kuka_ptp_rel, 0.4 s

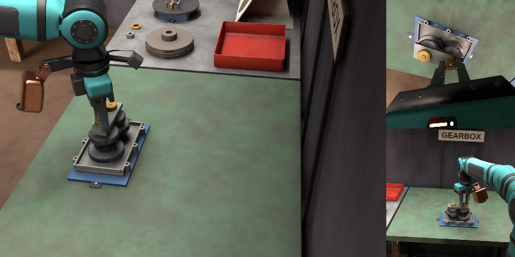R joints 19 -6 106 0 79 166, 568 -175 956, 0 0 -100, -9 -100 0, 26. Camera 379 -986 1563, 35 70 -62, 89 -46 -1

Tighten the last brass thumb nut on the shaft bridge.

PTP_REL {A1 0.02, A2 0.01, A3 -0.01, A4 0.01, A5 0.03, A6 -0.12}
GRIP(40.3)
